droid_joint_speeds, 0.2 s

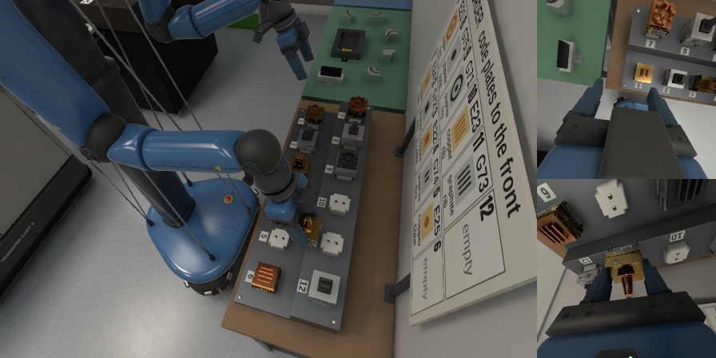R joints -5 7 96 -4 -80 8, 570 -185 124, 41 -3 -91, 5 100 -1, 53. L joints 13 -14 126 4 -88 -8, 425 281 169, 42 3 -91, 7 -100 0, 80. Torso joints 831. Base. Camera 622 -439 685, -25 50 -83, 93 36 -7

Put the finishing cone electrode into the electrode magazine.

[-0.26, -0.03, 0.00, -0.56, -0.17, 1.39, 0.55, 0.00, 0.00, 0.00, 0.00, 0.00, 0.00, 0.15, 0.000, 0.000, 0.000, 0.00]
